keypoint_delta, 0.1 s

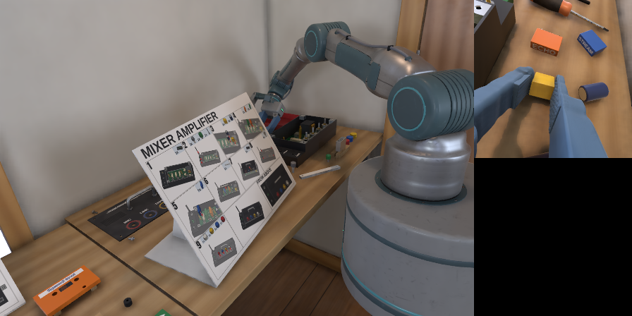R 44 455 1149, -47 66 -59, -78 0 62, 27. Base. Camera 1282, -3 43 90, 100 7 0

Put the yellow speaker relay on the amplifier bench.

R500504499497501504504501498 B500500500
